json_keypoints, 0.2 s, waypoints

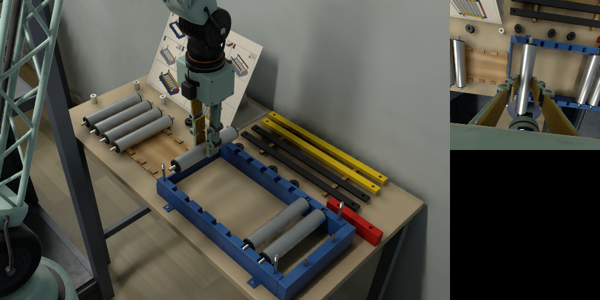R 597 64 165, 0 2 -100, 0 -100 -2, 37. Camera -42 -694 990, 52 55 -65, 73 -68 0
{"arm": {"points": [597.2, 61.4, 284.7, 597.1, 92.5, 165.3, 597.1, 35.6, 164.1]}}

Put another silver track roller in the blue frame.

{"arm": {"points": [600.2, 6.7, 281.7, 599.8, 30.6, 161.7, 599.9, -16.8, 161.7]}}
